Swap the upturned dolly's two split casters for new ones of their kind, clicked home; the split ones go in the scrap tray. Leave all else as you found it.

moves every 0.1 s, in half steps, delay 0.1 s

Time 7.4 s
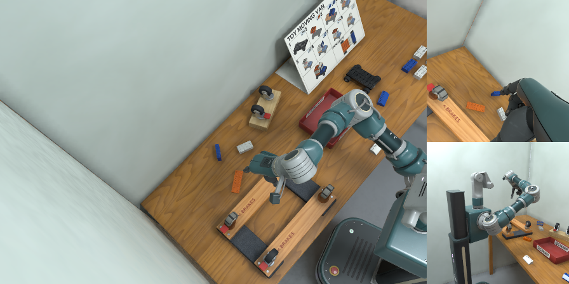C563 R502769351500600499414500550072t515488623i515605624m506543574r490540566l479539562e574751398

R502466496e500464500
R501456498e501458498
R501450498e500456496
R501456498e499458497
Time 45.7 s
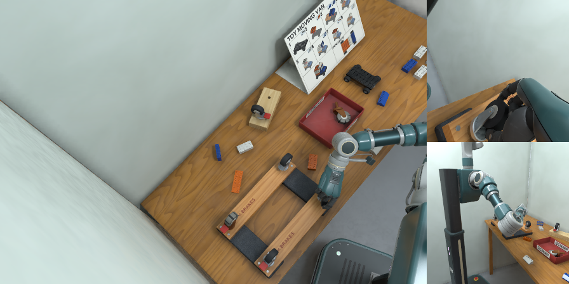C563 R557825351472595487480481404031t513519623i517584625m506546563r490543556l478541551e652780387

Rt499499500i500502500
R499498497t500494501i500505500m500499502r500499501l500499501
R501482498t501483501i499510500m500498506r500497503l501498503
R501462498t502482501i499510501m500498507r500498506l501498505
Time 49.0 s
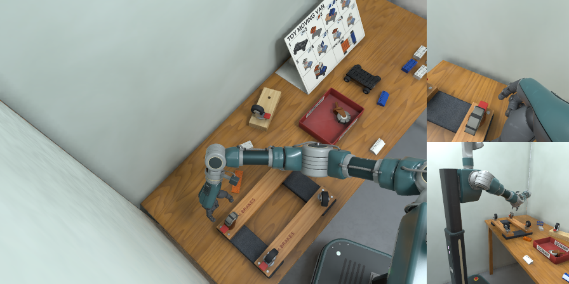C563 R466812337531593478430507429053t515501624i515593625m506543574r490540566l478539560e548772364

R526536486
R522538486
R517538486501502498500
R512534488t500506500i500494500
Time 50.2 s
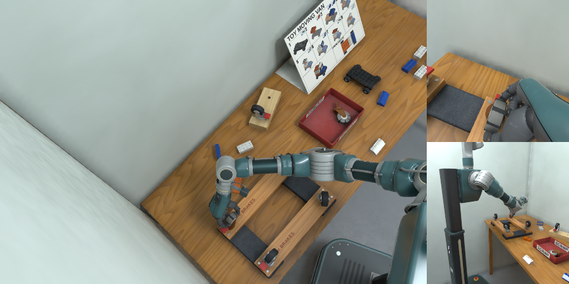C563 R472826332531592478429507430029t515517624i516578625m506544572r490540564l479539558e554781364

Rt504544483i506454481m500500497r500500497l501500497
Rt504544483m500500497
R503496499t504543483m500500497r500500497
R501496498t504539486i506457484m500500497r500500497l500500498
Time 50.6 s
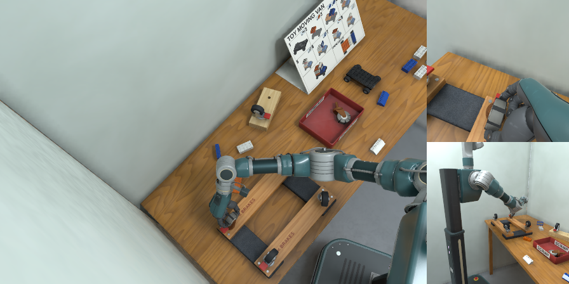C563 R472826333532592479429508430027t515519624i515578625m506544568r490540561l480539555e554781364

R501496498t503534489i505461487m500500497l500500498
Rt503529491i505465490m500500497r500501497l500500498
Rt503525494i505470493m500500497l500501498
Rt503520496i504475495m500501498
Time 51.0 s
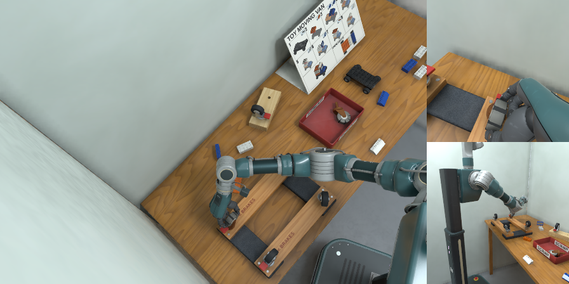C563 R472826332532592479430508429028t514518624i515579625m506544565r491540558l479539553e554781364

R501492498r499501499
R501488498t502524495i503472494m500501499l500501499
R501484498t503530492i504466491r499502499
R501478498t505537488i506459486
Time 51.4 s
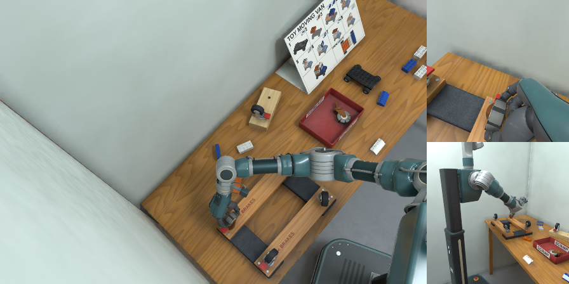C563 R472825332532592478429508430029t514517624i515578625m506545563r490541556l479541551e554781364

R503478499i505462487l500501500
R502468501t504536488i507464488
R504448502t502534490i506466490
R509436504t502531491i503467490
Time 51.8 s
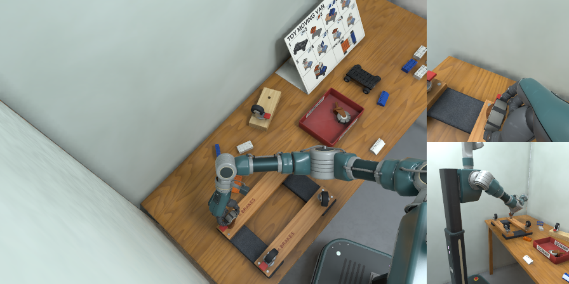C563 R472818333531592478429507430028t515518624i521577626m506545563r490543556l478542551e554779366

R518446515t506537487i497460485
R528466526
R521486521t506535489i502464488
R508496506t506532491i501466489
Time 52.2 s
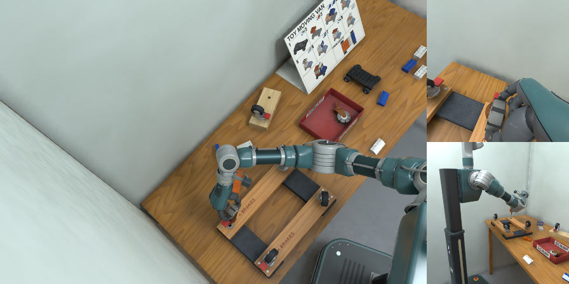C563 R476808337531593478429507430028t514518624i519577626m506545563r490543556l478542551e557779371

R502500496t506531491i502467490
Rt503527493i505472493
Rt502524495i502475494
Ri501475494
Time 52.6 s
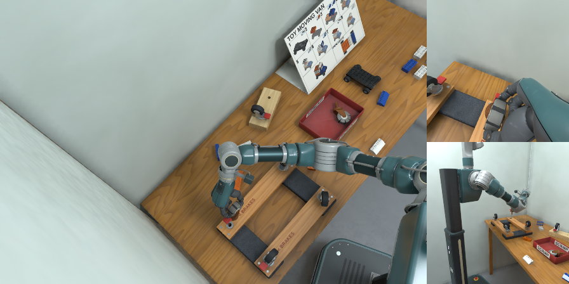C563 R477808337531592478429507430029t517517624i516577625m506545563r490543556l478542551e557779371

Rt502523495i502476494
R501502498t501523495
Rt501526494i503474494
Rt501532491i504469491
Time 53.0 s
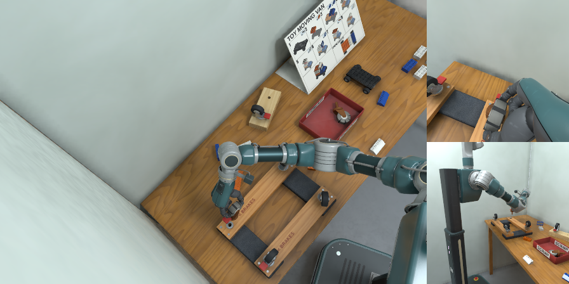C563 R477808337531592478429507430029t517517624i515577625m506545563r490543556l478542551e557779371

Rt502535489i505466489
Rt502534490i505466490
R507498503502500501500t501531492i504469492
R521492516504502502500t501528493i503471492
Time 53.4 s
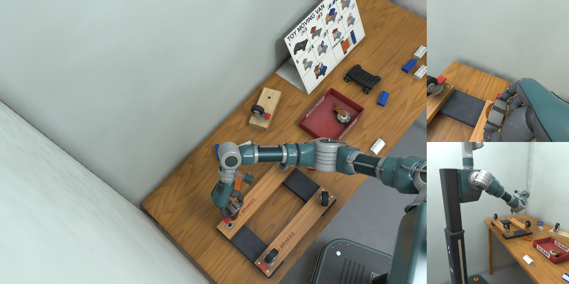C563 R477808337531592478429507430028t516517624i514576625m506545563r490543556l478542551e557779371

R537484534505506502500t501527493i505473493
R554478551507508503500t501524495i504476495
R565476560509510504500t501522495i504477495
R571472567511512505500
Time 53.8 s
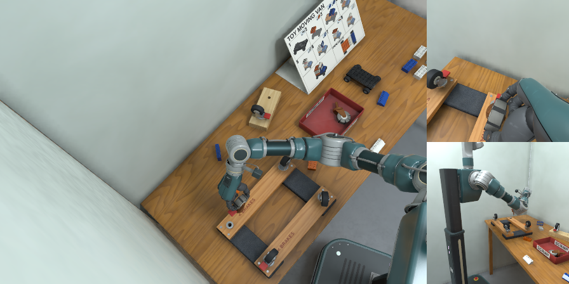C563 R486804346528594481426509433029t516517624i515577625m506545563r490543556l478542551e568781381

R574470569511512505500t501523495
R573470571511510505500
R572472570511510505500
R572474570511512505500
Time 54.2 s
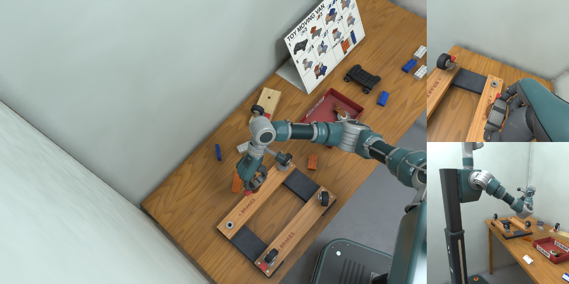C563 R501798362522597487420510441029t516517624i515577625m506545563r490543556l478542551e585780392

R574478569512512503500
R575486571510510502500
R575492571509510504500
R575496571511512505500
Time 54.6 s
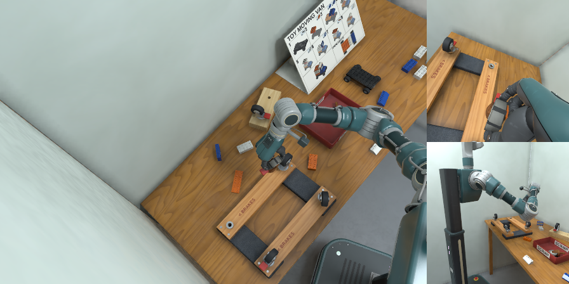C563 R517794379518598493415512449029t516517624i515577625m506545563r490543556l478542551e605776400

R575500571511512505500
R575502571511512505500
R575508571511512505500
R573516571512510503500
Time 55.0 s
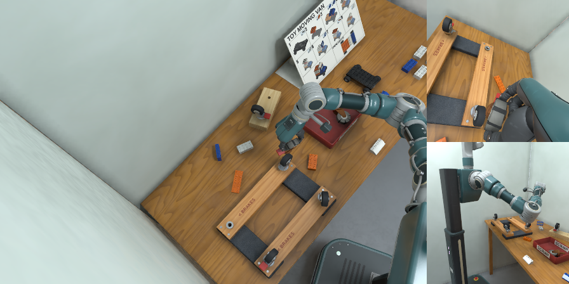C563 R534794395513599500410512459029t516517624i515577625m506545563r490543556l478542551e628767404

R570526569512510503500
R567536565511510505500
R567542565511512505500
R567544565511512505500
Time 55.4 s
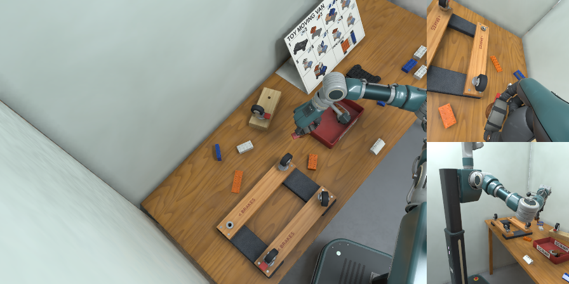C563 R549800411510599507406511467029t516517624i516577625m506545563r490543556l478542551e646765400

R567546565511510505500
R567548565511510505500
R563546564512510503500
R556540556510510502500
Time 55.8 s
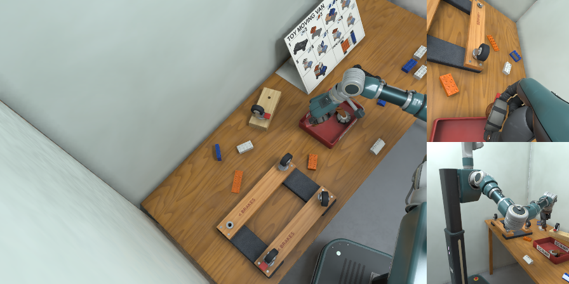C563 R564810426507599514403510476029t516517624i516577625m506545563r490543556l478542551e655773390

R546532545507508503500
R534524533507506503500
R520514520
R507506508
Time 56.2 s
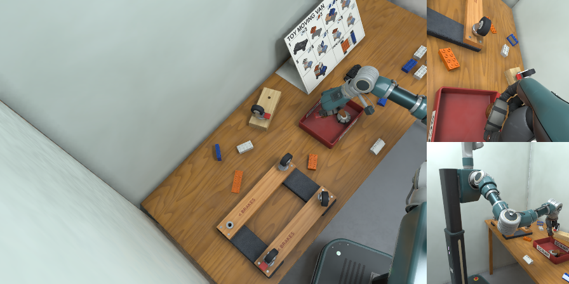C563 R573817436505598519402509482029t516517624i516577625m506545563r490543556l478542551e658776385

hold
hold
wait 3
R497500497
hold
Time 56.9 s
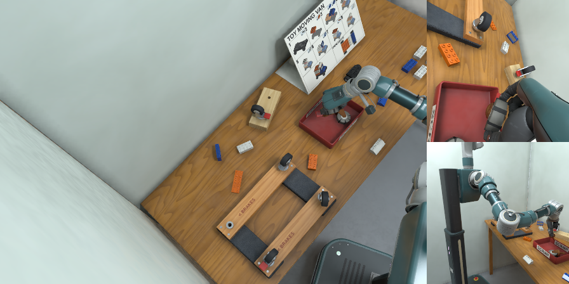C563 R574817436506598519402509482029t516517624i516577625m506545563r490543556l478542551e658776385

hold
hold
R501518498t500522496
R501540498t500520496i502478495
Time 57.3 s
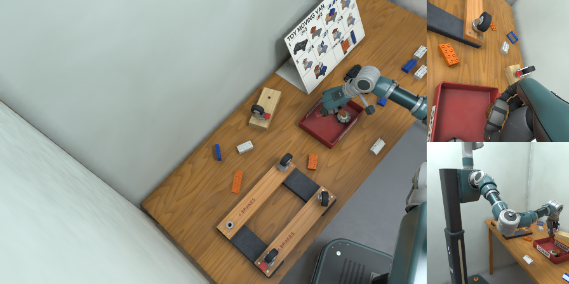C563 R573819436506598520402509482029t515517624i516577625m506545563r490543556l478542551e658776385

R501554498t500519496i502479495
R502556501502502501500i502480496
R501550498i502481496
R500540496t502518497
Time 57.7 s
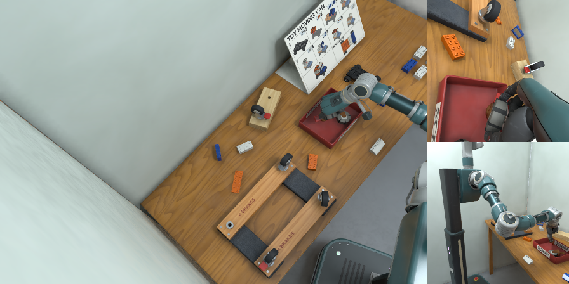C563 R574830436506598520402509483029t514517624i516576625m506545563r490543556l478542551e657780383

R502532486
R505528478
R505526474i501482497
R505528474t501514498i501487498
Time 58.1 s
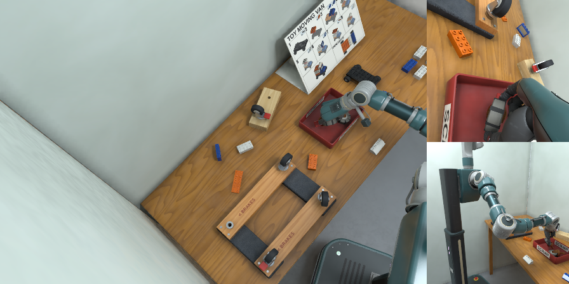C563 R574837433506598520402509483029t515516624i516576625m506545563r490543556l478542551e658782379

R504528476t500505500i500496500
R503526479t500499500i501501500
R501514487t500499500i501502500
Rt500498500i500502500
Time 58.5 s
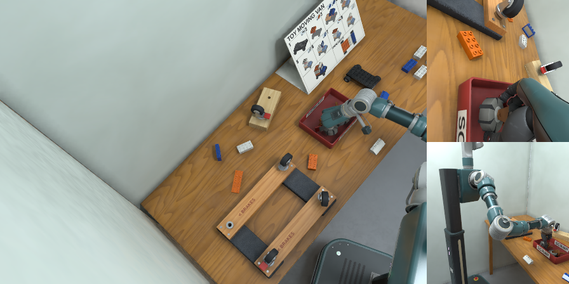C563 R575842429506598520402509483031t515515624i516578625m506545563r490543556l478542551e659784376

Rt500498500i500502500
Rt500494500i499506500m500499503r500499502l500499502
Rt500490500i499511500m500499506r500499504l501498503
Rt500491500m500500507r501497505l501498506
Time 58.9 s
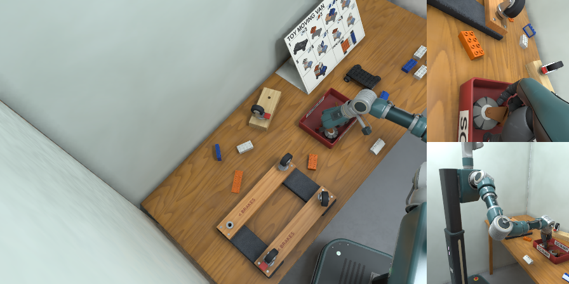C563 R575842429506598520402509483039t515510624i515584626m506544565r490542558l478541553e659784376

Rm500500506r500499506l500500504
R499500497m500500506r500500504l500500503
R499494497r500500504l500500502
R499482497r500500502
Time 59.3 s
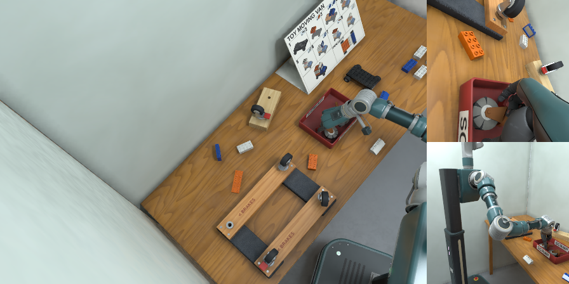C563 R575841429506598520402509483048t515504624i515589625m506544573r490541564l478540557e659784376

R501468498m500500501r500500502
R498452499l500500501
R493440501r500500501
R478440505497504501500t500496500i500504500
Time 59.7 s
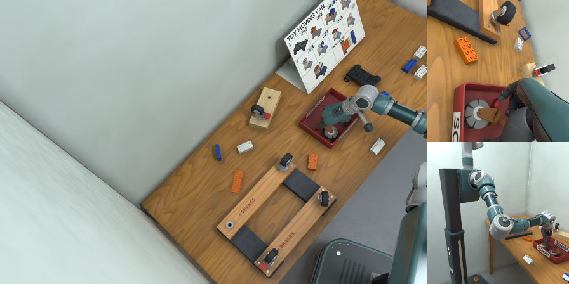C563 R574831429506598520402509483048t515504624i515589625m506544574r490541565l478540559e660781379

R459450512496510505500
R437462522497516507500l501499501
R420472527496520509500
R409474531495522511500
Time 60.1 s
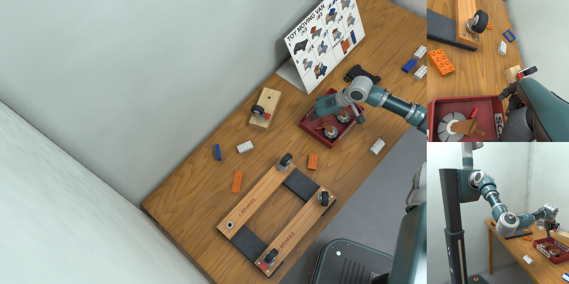C563 R562822433503599516400504493053t515500624i515593625m506544574r490540566l479539560e652780386

R408474533495522511500
R409478531494522513500
R409480531494522513500
R407484531494522513500
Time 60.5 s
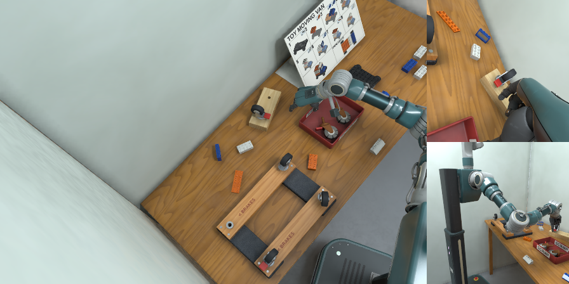C563 R541817441497599511401496510053t515500624i515593625m506544574r490540566l479539560e636781394

R405488532497524512500
R405492532497524512500
R405494532496522514500
R412496530496522514500
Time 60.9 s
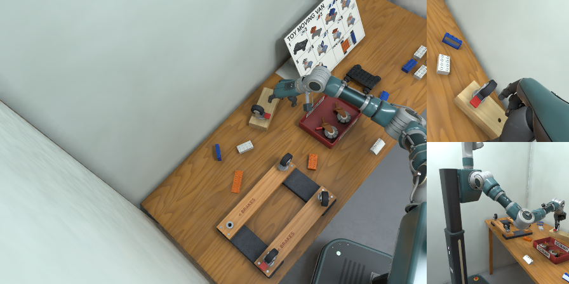C563 R521815448490599508404488527053t515500624i515593625m506544574r490540566l479539560e617783396

R420496526497520512500
R437498518499516508500
R455498513499510506500
R475500506500506504500
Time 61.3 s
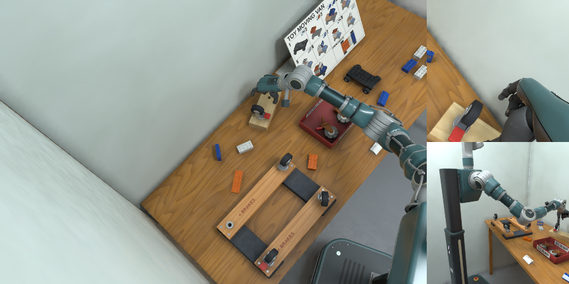C563 R506814453485599507409483538053t515500624i515593625m506544574r490540566l479539560e602783395

R489500500
R499500497
hold
R501500498500500500500
R501500498
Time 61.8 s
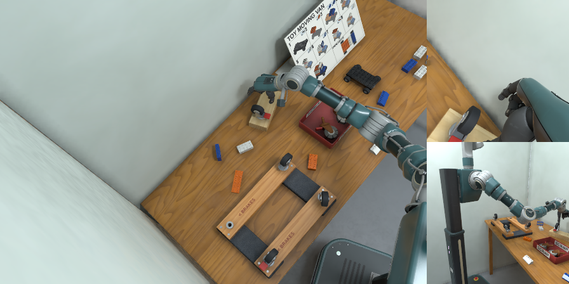C563 R505814454484598507410483539053t515500624i515593625m506544574r490540566l479539560e601783395

hold
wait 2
R503500497
hold
hold
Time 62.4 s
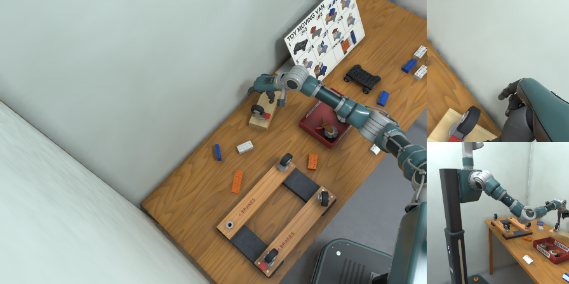C563 R505814454484598507410483539053t515500624i515593625m506544574r490540566l479539560e601783395

hold
R496512489
R491524481
R488536473
